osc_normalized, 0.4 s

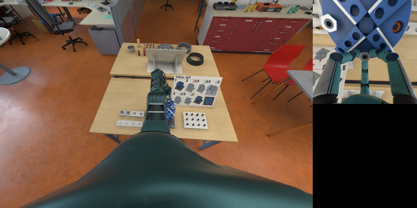R 586 -117 199, 0 0 -100, 59 81 0, 27, tips 0 -22 153, 19 11 152, -18 10 153. Camera 99 -7 917, 52 -5 -85, -9 -100 0

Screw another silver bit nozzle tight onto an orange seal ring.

[-0.004, 0.006, 0.023, 0.003, 0.004, 0.366, 0.48, 0.000, -0.037, 0.001, 0.035, 0.024, 0.001, -0.042, 0.025, 0.002]
